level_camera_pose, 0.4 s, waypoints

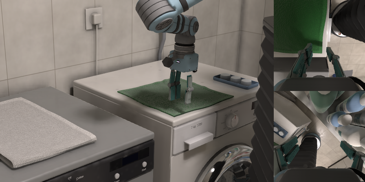R 756 278 1718, 0 100 0, 100 0 -5, 120. L 148 494 1383, -2 100 0, 66 2 -75, 44. Camera 1405, 0 33 95, 100 -1 0
R689570679500600500600500495120 L537624596498600500566502425044

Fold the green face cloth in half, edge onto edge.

R689570680500600500600500495120 L536624592498600499566500425044
